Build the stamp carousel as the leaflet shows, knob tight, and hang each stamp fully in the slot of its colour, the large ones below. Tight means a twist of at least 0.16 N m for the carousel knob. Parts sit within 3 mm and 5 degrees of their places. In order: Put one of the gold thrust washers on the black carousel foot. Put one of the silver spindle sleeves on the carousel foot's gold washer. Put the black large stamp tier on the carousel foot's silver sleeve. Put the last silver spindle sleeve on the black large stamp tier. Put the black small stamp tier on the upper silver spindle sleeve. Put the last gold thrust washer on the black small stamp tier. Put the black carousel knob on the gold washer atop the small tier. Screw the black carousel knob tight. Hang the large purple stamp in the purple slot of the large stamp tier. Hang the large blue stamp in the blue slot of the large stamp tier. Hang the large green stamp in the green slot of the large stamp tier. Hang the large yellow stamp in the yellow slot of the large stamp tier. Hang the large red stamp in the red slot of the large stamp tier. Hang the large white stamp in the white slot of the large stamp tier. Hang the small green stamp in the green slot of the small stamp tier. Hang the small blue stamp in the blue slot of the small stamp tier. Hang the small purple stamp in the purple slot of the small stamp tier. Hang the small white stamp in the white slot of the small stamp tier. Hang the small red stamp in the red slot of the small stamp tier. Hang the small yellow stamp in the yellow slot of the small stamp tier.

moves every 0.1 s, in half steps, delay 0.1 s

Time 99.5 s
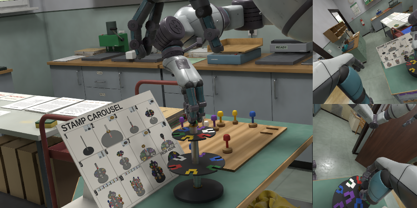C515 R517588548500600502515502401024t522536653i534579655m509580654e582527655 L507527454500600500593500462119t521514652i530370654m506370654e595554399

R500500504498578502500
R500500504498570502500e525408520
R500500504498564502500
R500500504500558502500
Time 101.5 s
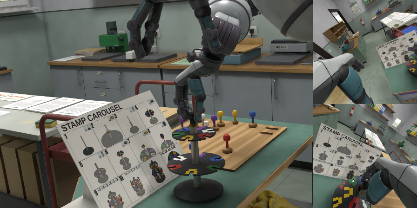C515 R517588547500600498449501586023t522535653i534579654m509579654e573513628 L507527454500600499593499462119t521514652i530370654m506370654e595553399

R502502500502512500500t500509498i499495499m500496499
Rt500507498i499496499m500497499
Rt500508498
Rt500507499i499496499
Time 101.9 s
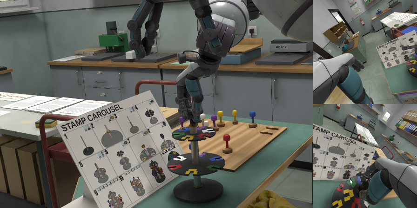C515 R517588547500600499460500592024t522535653i534579655m509579654e572515625 L507527454500600500593500462119t521514652i530370654m506370654e595553399

R500500500502504498500t500502500i500499500m500499500
R500500500502508498500t500499500i500501500m500501500
R502502500500508500500
Rt500499500i500501500m500501500
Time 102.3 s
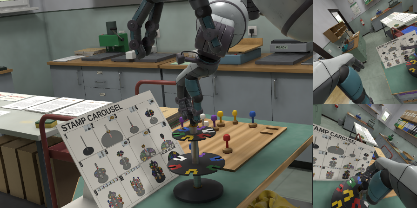C515 R517588547500600500463500593025t521534653i534579655m509580655e572516624 L507527454500600500593500462119t521514652i530370654m506370654e595553399

R500500502500500500500t500499500i500501500m500501500
R500500500500496500500t500497500i500503500m500503500
R500500500500478500500t500493500i500509500m500507500
R500500500500456500500t500492500m500508500
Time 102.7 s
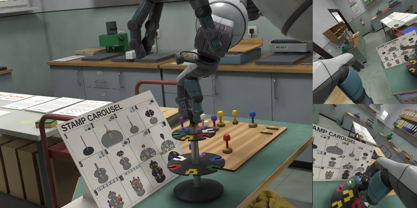C515 R517588547500600500463500593029t521532653i534581655m509582655e572516624 L507527454500600500593500462119t521514652i530370654m506370654e595553399

R500498502500428500500t500495500
R502500502500406500500t500499500i499502500
R504500504498394500500e534506609
R504500504498390500500
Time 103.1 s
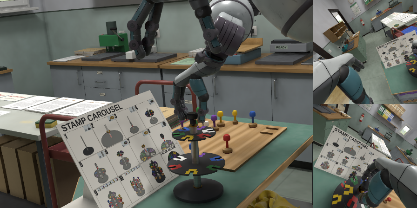C515 R517588547500600501426500567044t521526653i534589655m509590655e575513635 L507527454500600500593500462119t521514652i530370654m506370654e595554399

R502500506498390500500
R500498504498392502500e549508602
R500500502496398500500
R500498502496406500500e537508567
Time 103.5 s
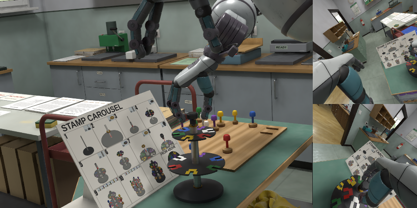C515 R517588548500600502400500497043t521526653i533590655m509590655e583515655 L507527454500600500593500462119t521514652i530370654m506370654e595554399

R498502504496416498500
R496498504496424500500
R496500502494430498500
R498500502496434498500e505526512
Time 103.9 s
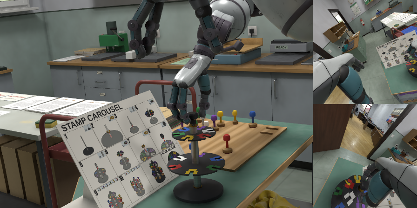C515 R517588548500600502420501440043t521526653i533590655m509590655e589516665 L507527454500600500593500462119t521514652i530370654m506370654e595553399

R498500500496436498500
R498500500498434500500
R498500500498430498500e487576483
R498500500498424498500
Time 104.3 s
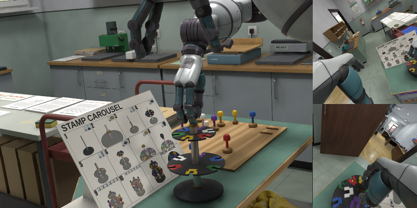C515 R517588548499600501456500410043t521526653i533590655m509590655e589524666 L507527454500600500593500462119t521514652i530370654m506370654e595553399

R498502500500418498500
R496500498500412498500e465542429
R498500498500404498500
R498500496502396498500e451512394
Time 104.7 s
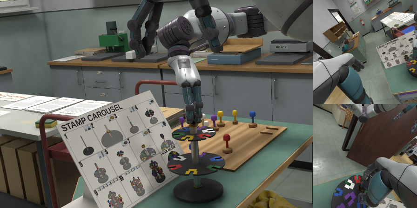C515 R517588549499600500511500401043t521526653i533590655m509590655e584537658 L507527454500600500593500462119t521514652i530370654m506370654e595553399

R500502496502410498500
R498498494502434496500
R500498498502450498500e478488438
R502500500504456498500e482476445
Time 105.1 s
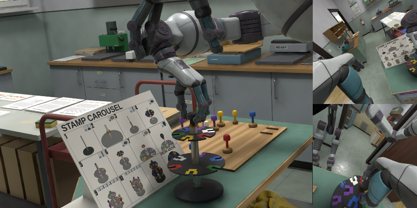C515 R516588548499600499566499425043t521526653i533590655m509590655e576539640 L507527454500600500593500462119t521514652i530370654m506370654e595553399

R502500502504468500500e487474461
R500500498
hold
R500500500500500498500
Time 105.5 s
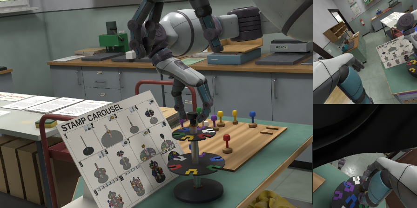C515 R516588548499600500581500441043t521526653i533590655m509590655e574535633 L507527454500600500593500462119t521514652i530370654m506370654e595553399

hold
R500500500t500501500i500499500m500499500
R500500498500496500500t500505500i500495500m500495500
R500500498500492500500t500508500i500492500m500492500
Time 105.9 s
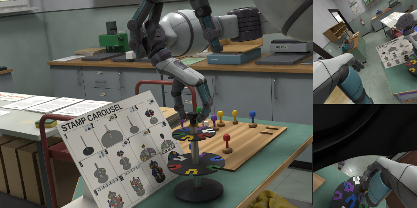C515 R516588548500600500581500441043t521526653i533589655m509590655e574535632 L507527454500600500593500462119t521514652i530370654m506370654e595553399

R500500498500492500500t500511500i500490500m500490500
Rt500509500i500494500m500494500
Rt500499500i500494500m500494500
Rt500501499i500498499m500498499
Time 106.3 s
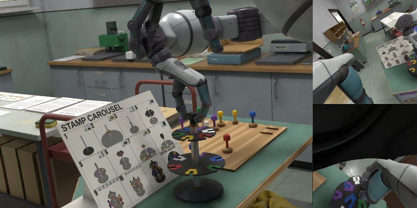C515 R516588548500600500583499445026t522535654i533581655m509581655e573535631 L507527454500600500593500462119t521514652i530370654m506370654e595553399

R500502500500516500500t501506498i500496499m500496498
R500502502502538500500t501512497i499496498m500496497e511500543
R500500504500566500500
R500500504500590502500t501512497i499494498m499494498e535500601
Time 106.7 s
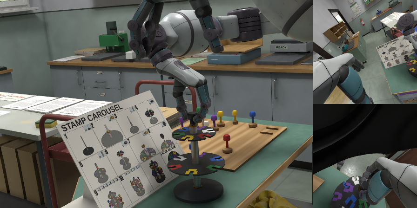C515 R517588548500600500576500435024t521535653i534579655m509580654e574536634 L507527454500600500593500462119t521514652i530370654m506370654e595553399

R502500504498602502500
R502498502498606502500t501510498e549478608
R502500502496600502500
R500500502496590502500e539448573
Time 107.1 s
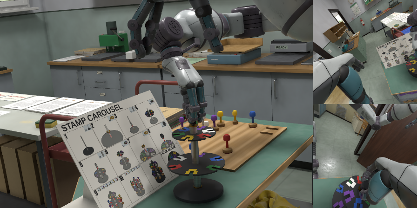C515 R517588548500600502520502402023t521536653i534580654m509580654e582534654 L507527454500600500593500462119t521514652i530370654m506370654e595554399

R500500502496580502500
R500500502498574502500
R502500502498570502500
R500500502498566502500e512428507
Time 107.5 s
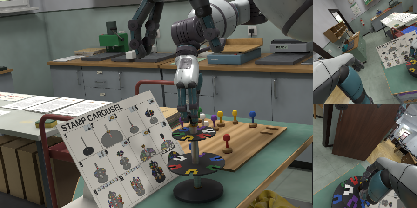C515 R517588548500600501462501407023t521536653i534579654m508580654e588522665 L507527454500600500593500462119t521514652i530370654m506370654e595553399

R500500502498564502500
R500500500500564502500
R502502500500568502500e493496487
R500500500500576500500e485522483
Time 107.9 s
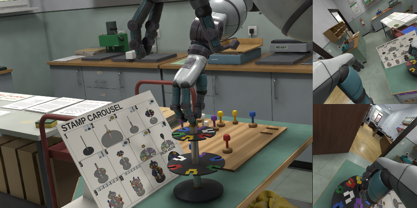C515 R517588548500600500425500434023t521536653i534579654m508580654e589510665 L507527454500600500593500462119t521514652i530370654m506370654e595553399

R500502500500586500500
R500502500502592500500
R500500498504598502500e461490423
R500502498504604500500
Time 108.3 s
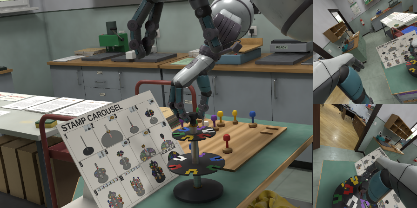C515 R517588548501600499401501486023t521536653i534580654m508580654e585513659 L507527454500600500593500462119t521514652i530370654m506370654e595553399

R500500500504602500500e457496403
R500502500504586500500
R500500500504568500500
R500500500504554500500e480506440
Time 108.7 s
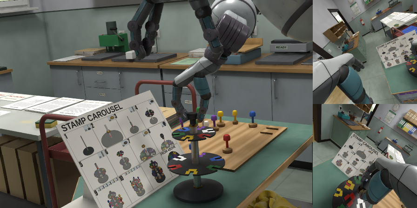C515 R517588547500600498414501551023t521536653i534579654m508579654e577513642 L507527454500600500593499462119t521514652i530370654m506370654e595553399

R500500500504540500500
R500500500504522500500t502511498
hold
hold
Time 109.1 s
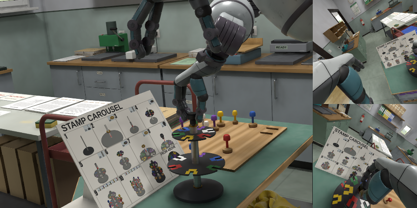C515 R517588547500600500432500574023t521535653i534579654m508579654e575515633 L507527454500600500593500462119t521514652i530370654m506370654e595553399

R500500500500504498500t502510498i499495499m500496499
R500500500500508500500t501504499i500498500m500498500
R500502500500508500500t499500500i500501500m500501500
Rt500499500
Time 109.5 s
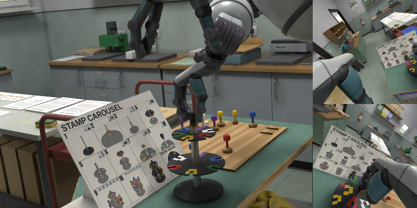C515 R517588547500600500435500576024t521535653i534579655m508579655e574515632 L507527454500600500593500462119t521514652i530370654m506370654e595553399

Rt500499500
R500500502500496500500t500499500i500501500m500501500
R500500500500478500500t500498500i500502500m500503500
R500500500500456500500t500494500i500507500m500508500e513484539
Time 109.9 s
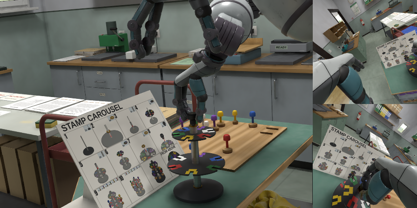C515 R517588547500600500435500576027t521533653i534581654m508580654e574516632 L507527454500600500593500462119t521514652i530370654m506370654e595553399

R502500502500426500500t500491500i500508500m500508500
R502498504500404500500t501494500e536482593
R502500506498394500500m501503500
R502498504498392500500e547500602
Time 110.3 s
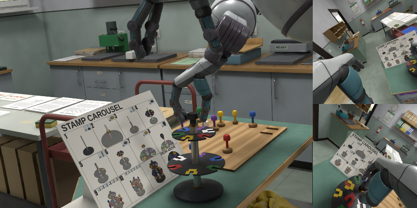C515 R517588547500600501408500539042t521526653i534588654m508589655e578512644 L507527454500600500593500462119t521514652i530370654m506370654e595554399

R500500502496394500500
R500498502496398500500e541492571
R498502502496410500500e532490552
R498496502496420500500
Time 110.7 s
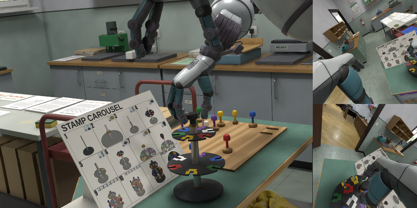C515 R517589548500600502406501467043t522526653i534589654m509590654e586512660 L507527454500600500593500462119t521514652i530370654m506370654e595554399

R498498502496428498500
R498498502496432498500
R498500502496434500500
R498502502496434500500e494544500
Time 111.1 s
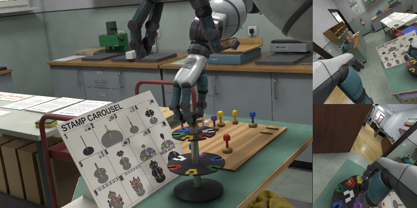C515 R517588548500600501435501424043t522526653i534589654m509590654e589514665 L507527454500600500593500462119t521514652i530370654m506370654e595553399

R498500502498432498500
R498498498498428498500
R500500498500420498500e473566458
R498500498500414498500
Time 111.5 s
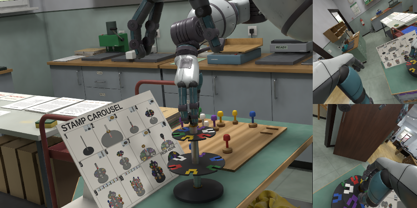C515 R517588548499600500478500402043t522526653i534589654m509590654e587525664 L507527454500600500593500462119t521514652i530370654m506370654e595553399

R496498498500406498500e460538419
R498502498500398498500
R498500498502400498500e455510393
R500502496502410498500
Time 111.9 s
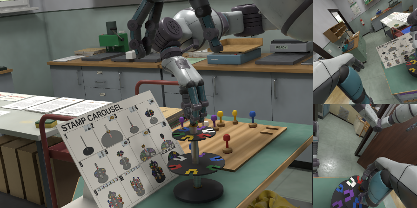C515 R516588548499600499542500409043t522526653i534589654m509590654e580534649 L507527454500600499593500462119t521514652i530370654m506370654e595553399

R500500496504426498500e470488412
R502500498504442498500
R500498500504464498500
hold
